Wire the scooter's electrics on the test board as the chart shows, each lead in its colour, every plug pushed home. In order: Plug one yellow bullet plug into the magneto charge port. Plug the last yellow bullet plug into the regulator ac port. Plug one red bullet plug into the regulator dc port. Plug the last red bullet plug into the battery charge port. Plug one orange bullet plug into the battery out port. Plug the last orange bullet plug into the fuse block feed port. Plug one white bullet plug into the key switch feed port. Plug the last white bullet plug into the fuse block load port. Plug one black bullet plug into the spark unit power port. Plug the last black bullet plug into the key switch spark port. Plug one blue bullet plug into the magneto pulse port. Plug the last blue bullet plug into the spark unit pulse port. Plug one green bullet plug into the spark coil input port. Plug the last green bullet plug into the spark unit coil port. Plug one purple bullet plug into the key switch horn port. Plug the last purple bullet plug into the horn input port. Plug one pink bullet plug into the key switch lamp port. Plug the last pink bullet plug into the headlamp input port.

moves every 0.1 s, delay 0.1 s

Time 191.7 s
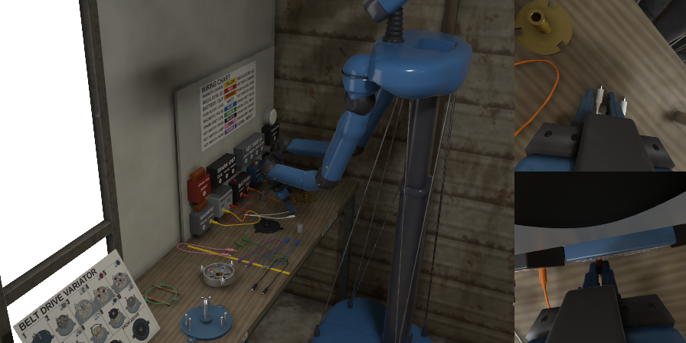C524 R506802895455586522543500590011e609742859 L540812835544589510524499403027e570743774

hold
hold
hold
L501499499
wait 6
L500501499
hold
L501500500
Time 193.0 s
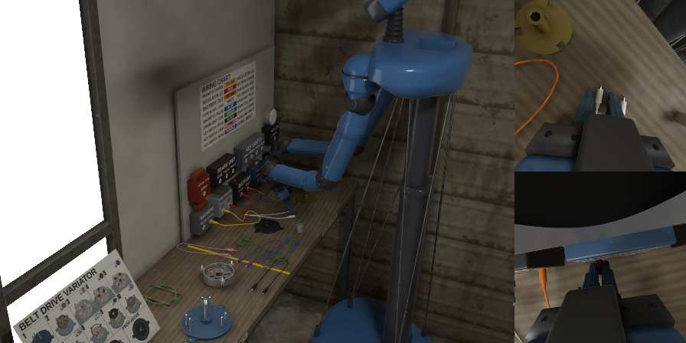C524 R506802895455586522543500590011e609742859 L540813835544589511524500403027e570743774

L501500500
hold
L501500499
L501501499
hold
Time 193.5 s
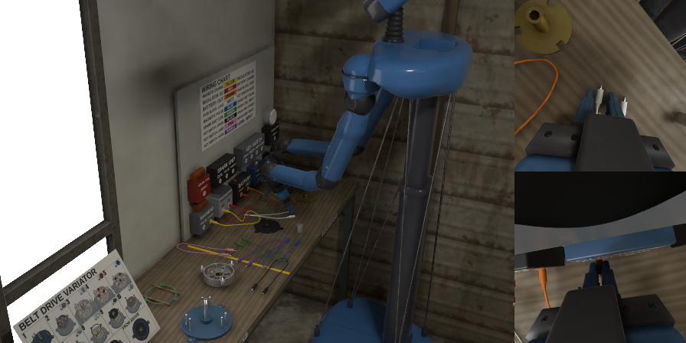C524 R506802895455586522543500590011e609742859 L540813835544589511524500403027e570743774

R501499499500500500500
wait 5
L501499500500500500474
hold
hold
L500500499
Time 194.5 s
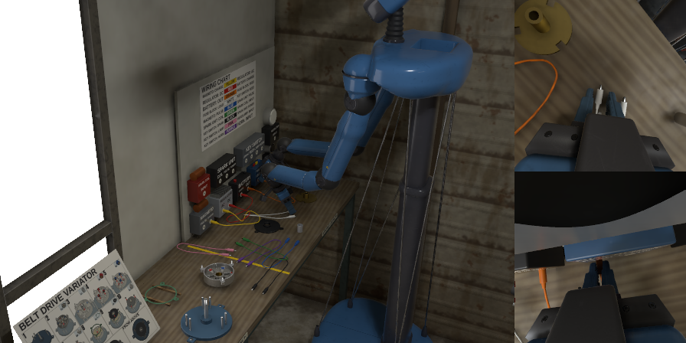C524 R506802895455586522543500590011e609742859 L540813835544589511524500403025e570743774

hold
hold
hold
hold
R501499499500500500516
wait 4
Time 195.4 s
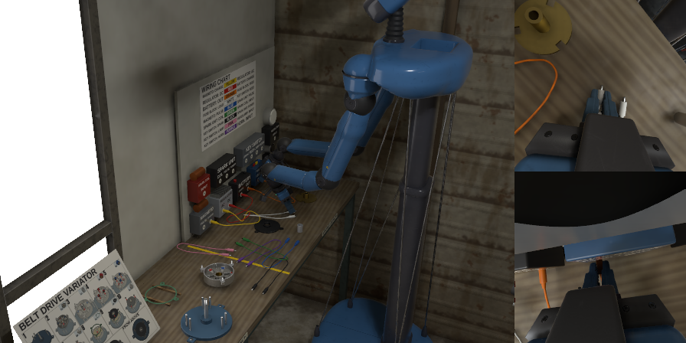C524 R506802895455586522543500590019e609742859 L540813835544589511524500403011e570743774

hold
hold
hold
R504493499 L503494502500498500500
R509486498 L506489503500495500500
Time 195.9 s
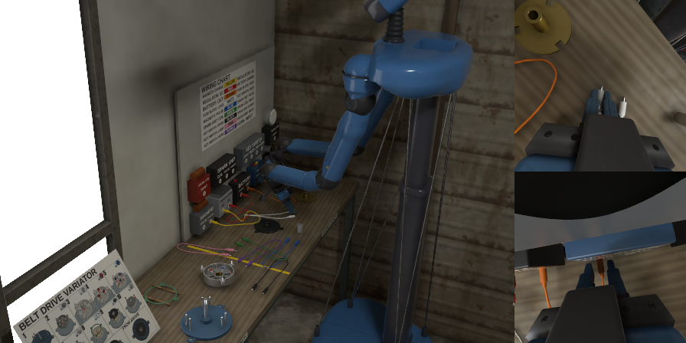C524 R507801895455586522543500590027e610743859 L541812835544589511525500403011e571743774

R515480498 L509485505500493500500
R520476499 L510483508500491500500
R525478506500500501500 L511485509500489500500
R528482514501501502500 L510487510501487499500
R529485520501502503500 L509489511501487499500
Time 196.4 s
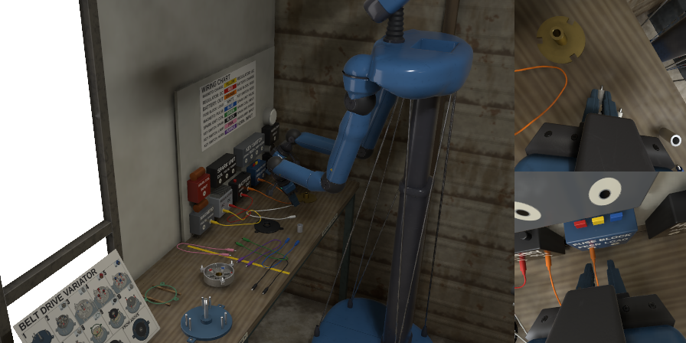C524 R519790897453585523544500590027e621746857 L546804839541589520543500410011e576745770

R528487524502503503500 L508490511501488499500
R528488526502504503500 L508491510501488499500
R527489525501505503500 L507492509501487498500
R519493518499507503500 L506491509501487498500
R509496509496510503500 L506490508501488498500
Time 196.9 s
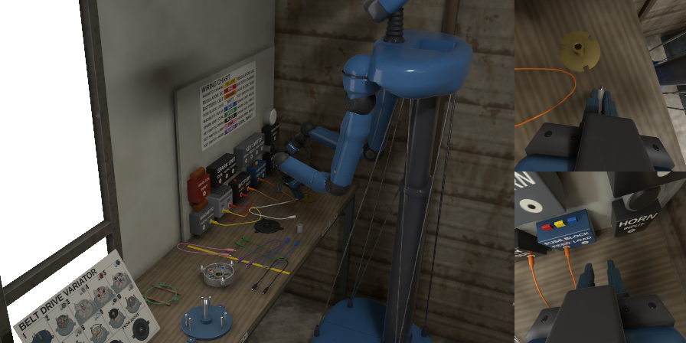C524 R533784910450582528551502586027e631747855 L550799845537588530564500423011e580746766

R503498502492510504500 L504489507502488499500
R500499498490509505500 L503488506502487499500
R499500497489509506500 L501486505502487498500
R500500498489509507500 L500484505502488498500
R500499498489508507500 L498482505502488498500
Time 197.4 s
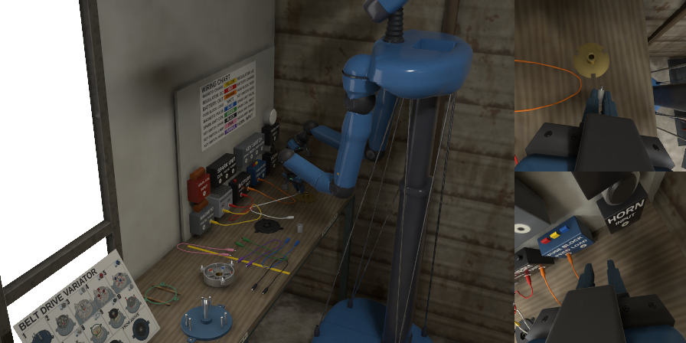C524 R533783910447582522565523573027e631748855 L551792848531586541580500441011e584747763

R499499498489508507500 L497481506502488498500
R498499498489509506500 L495479507503488498500
R499499497490509506500 L494478507503488498500
R499499497490509506500 L492477507503488498500
R499499497489509505500 L492477507504488499500
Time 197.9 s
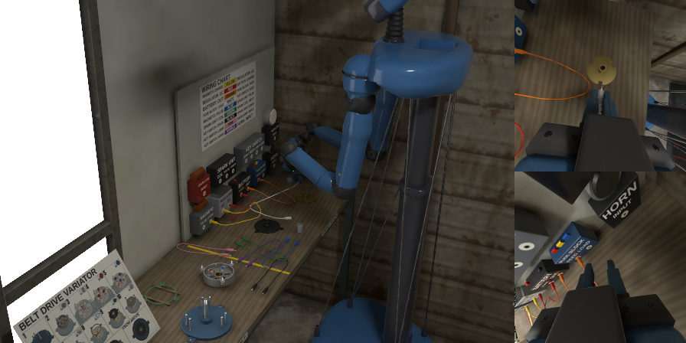C524 R532783908440579515572544554027e633748854 L547780852523583552592499461011e585747761

R499498497488508505500 L491475508504488499500
R499498496488508505500 L491474508504488498500
R499499495488508505500 L490473508505488499500
R499499495488507504500 L489472507505489499500
R499498495487507503500 L490471507505489499500
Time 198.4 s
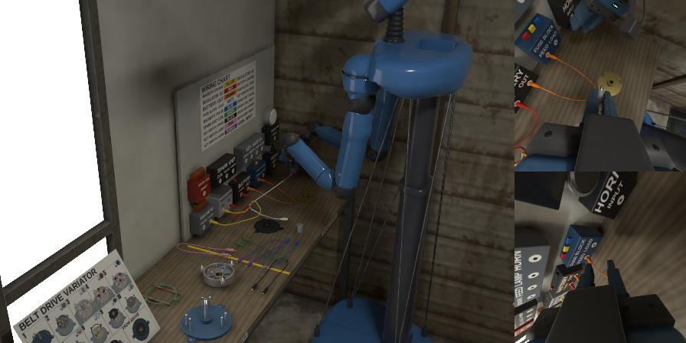C524 R532782906435576506574561530027e633748855 L542766856511577562598500483011e584747762

R499498495487508502500 L490470507505488499500
R499498494488509501500 L489469505505489500500
R499498494488509500500 L488469503506489500500
R499498494487508500500 L489469502506490500500
R499499494487508501500 L488468501506490500500
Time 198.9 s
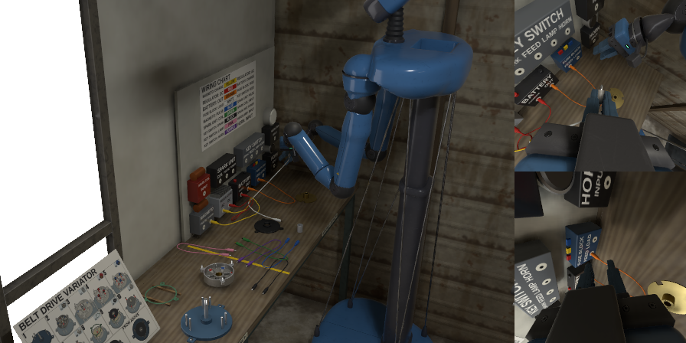C524 R531781903434575498575566502027e632748855 L535749858497570571600500504011e582747764

R499499494487508502500 L487468500506491500500
R499498493487507503500 L488468499506491501500
R499497493488507503500 L487468498505491501500
R498497493488507504500 L487467498505492501500
R498497492487507504500 L487467498506492501500
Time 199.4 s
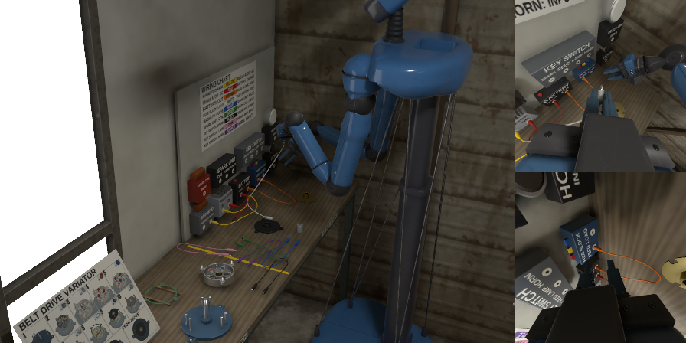C524 R530780899430570490570567475027e633748855 L528731858484562576598500521011e579746767

R498498491487507504500 L487468498506492501500
R498498491487507503500 L487467499506492502500
R499497492487507501500 L488467500505492502500
R499497492486507500500 L488468501505492502500
R499498491486506500500 L488468503505493502500
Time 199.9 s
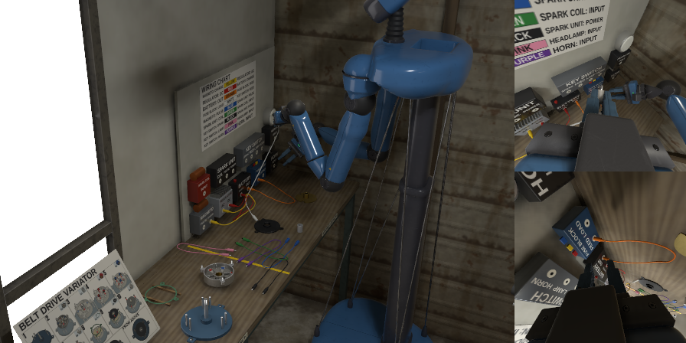C524 R529779895425564483563559449027e635748854 L521713857470553579593500536011e573744774

R498498491486506500500 L488468504505493502500
R498497491486506499500 L488468505505492502500
R498497491486506499500 L488469506505492502500
R498497490486506500500 L488469506504492502500
R498497490486506500500 L488469506504493503500
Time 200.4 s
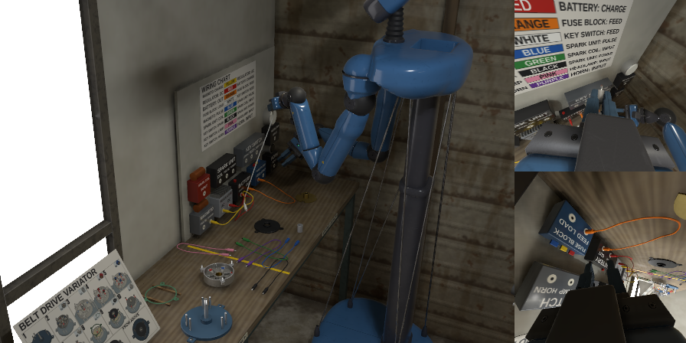C524 R528778889424560475556542428027e635748854 L514696860457545578587499549011e565739784

R498497490486505499500 L489468507504493503500
R498497489486505499500 L488469507504493502500
R498497489486505499500 L488470508504493502500
R498497489486505498500 L488470509504493503500
R498496489486505498500 L488470509504493503500
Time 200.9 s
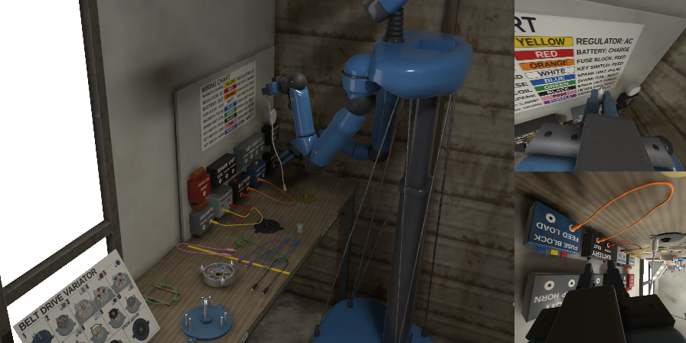C524 R527776883422554468549519415027e635748853 L507679864444537575580500560011e559731796

R498497490488504498500 L490472508504494503500
R499498491489503498500 L492476507503495503500
R499497493492503499500 L494482505502496502500
R499498495495502499500 L496488503501497501500
R500499497497501500500 L498494501
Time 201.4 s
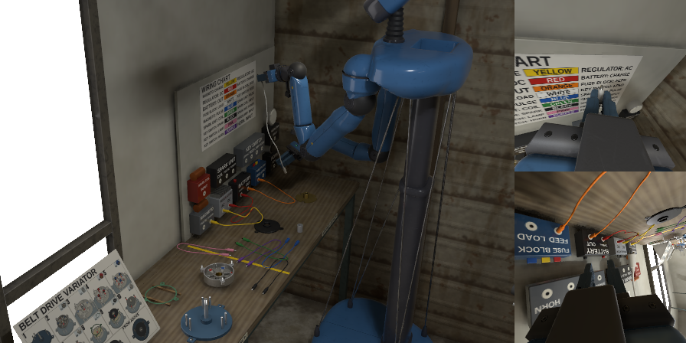C524 R526775879422550463543501410027e636748853 L503667868437531571574500567011e556724804

L499498500
hold
hold
hold
hold
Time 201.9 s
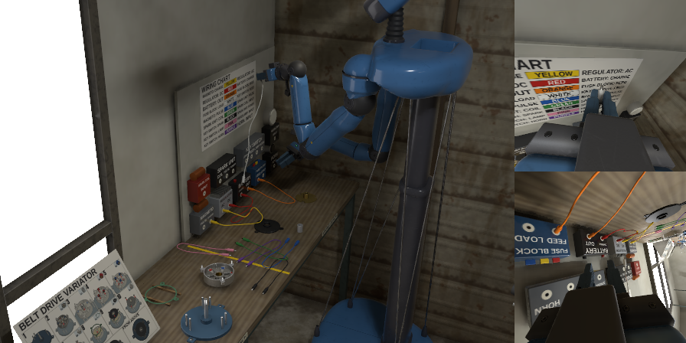C524 R526775879422550463543500410027e636748852 L502667868436531571574500567011e555724804

hold
L500500500
hold
L500500500
hold
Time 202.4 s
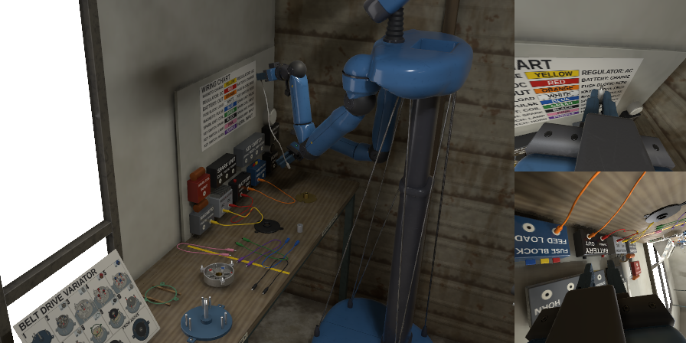C524 R526775879422550463543500410027e636748852 L502667868436531571574500567011e555724804

hold
hold
hold
hold
hold
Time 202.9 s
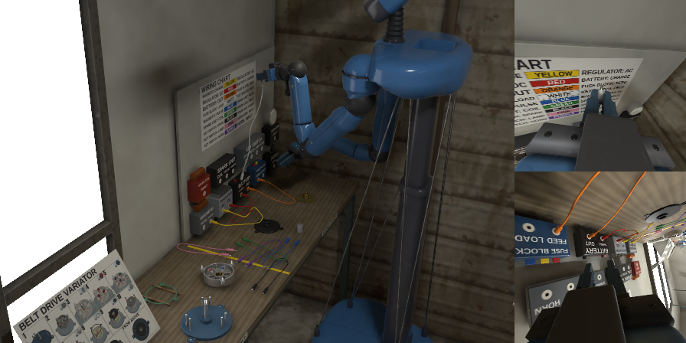C524 R526775879422550463543500410027e636748852 L502667868436531571574500567011e555724804

hold
hold
hold
hold
hold
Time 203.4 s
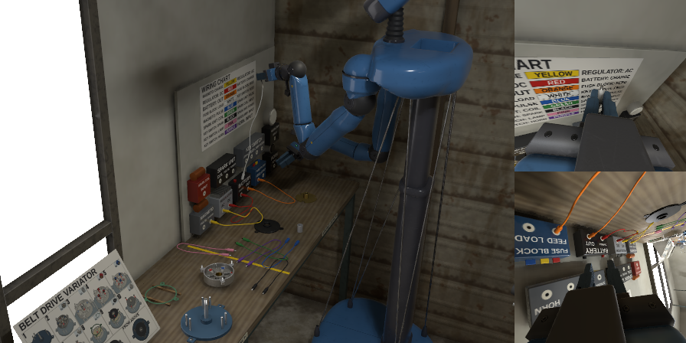C524 R526775879422550463543500410027e636748852 L502667868436531571574500567011e555724804

hold
hold
hold
hold
hold
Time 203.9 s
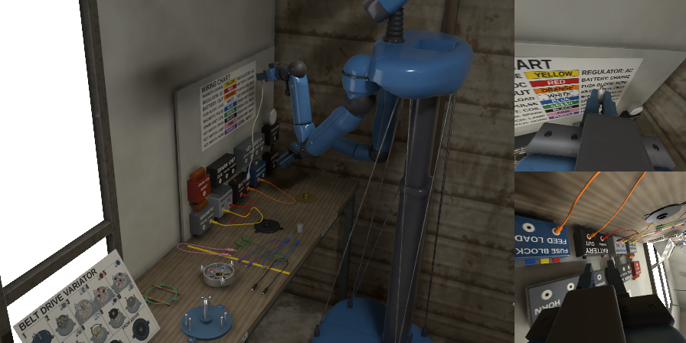C524 R526775879422550463543500410027e636748852 L502667868436531571574500567011e555724804

hold
hold
hold
hold
hold
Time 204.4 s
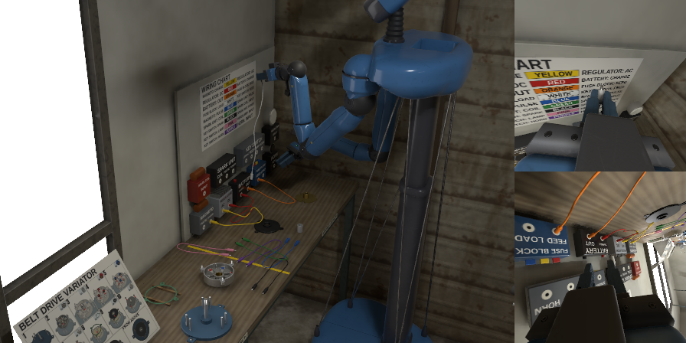C524 R526775879422550463543500410027e636748852 L502667868436531571574500567011e555724804

hold
hold
hold
hold
hold
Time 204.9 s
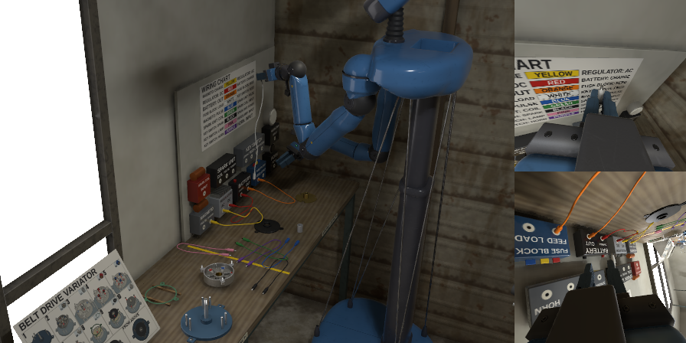C524 R526775879422550463543500410027e636748852 L502667868436531571574500567011e555724804

hold
hold
hold
hold
hold
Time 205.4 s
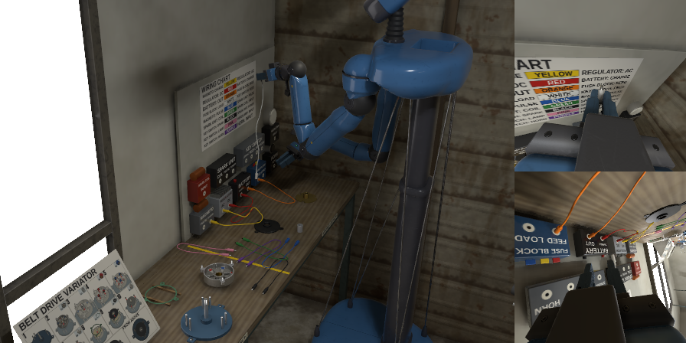C524 R526775879422550463543500410027e636748852 L502667868436531571574500567011e555724804

hold
hold
hold
hold
hold
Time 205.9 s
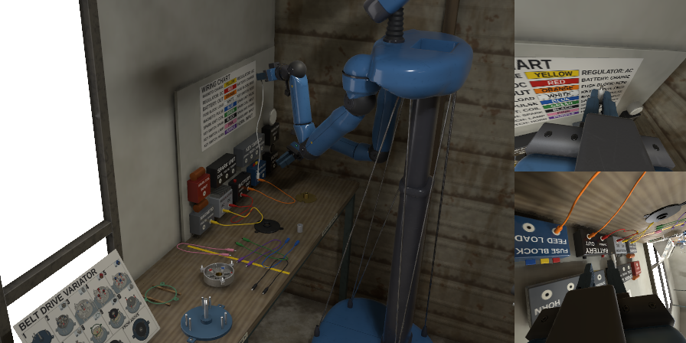C524 R526775879422550463543500410027e636748852 L502667868436531571574500567011e555724804

hold
hold
hold
hold
hold
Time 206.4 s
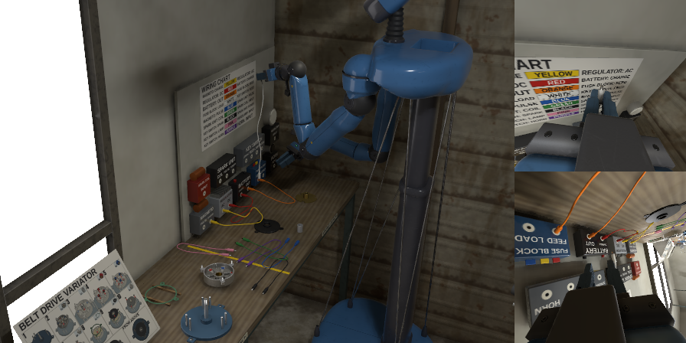C524 R526775879422550463543500410027e636748852 L502667868436531571574500567011e555724804

hold
hold
hold
hold
hold
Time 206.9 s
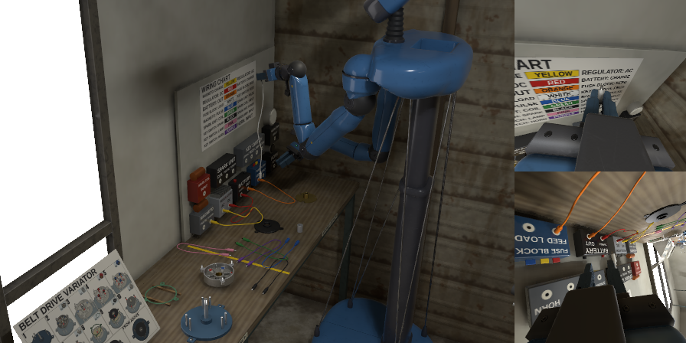C524 R526775879422550463543500410027e636748852 L502667868436531571574500567011e555724804

hold
hold
hold
hold
hold
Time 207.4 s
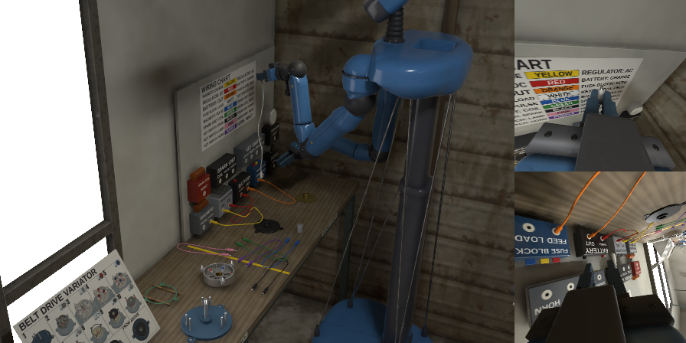C524 R526775879422550463543500410027e636748852 L502667868436531571574500567011e555724804

hold
hold
hold
hold
hold
